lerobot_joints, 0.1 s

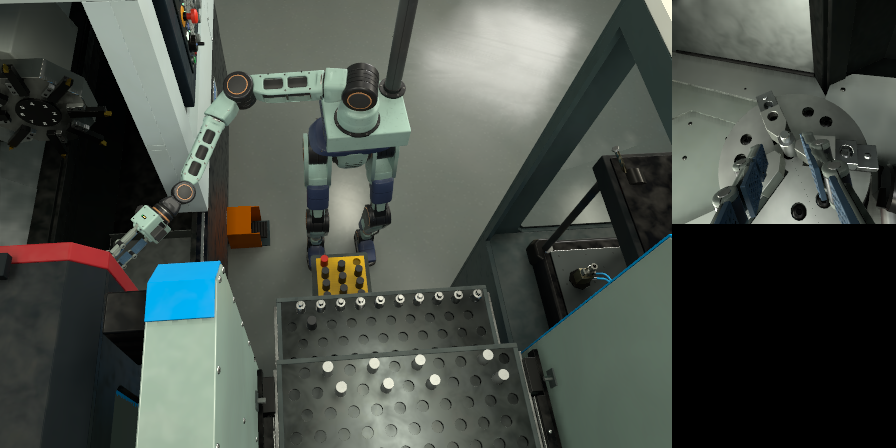R joints 103 93 73 74 -26 -21 40, 444 -754 268, 67 -73 -12, 2 18 -98, 40. Torso joints 449. Base. Camera 1144 -276 1723, -46 10 -88, 13 99 4
{"j1.pos": 103.0, "j2.pos": 93.1, "j3.pos": 72.6, "j4.pos": 73.7, "j5.pos": -26.3, "j6.pos": -20.7, "j7.pos": 39.7, "grip.pos": 29, "t1.pos": 449.5, "forward.pos": 0.0, "left.pos": 0.0, "turn_left.pos": 0.0}

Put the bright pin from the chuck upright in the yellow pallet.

{"j1.pos": 102.2, "j2.pos": 93.7, "j3.pos": 73.1, "j4.pos": 71.9, "j5.pos": -27.0, "j6.pos": -19.7, "j7.pos": 40.0, "grip.pos": 29, "t1.pos": 449.5, "forward.pos": -0.2, "left.pos": 0.0, "turn_left.pos": 0.0}
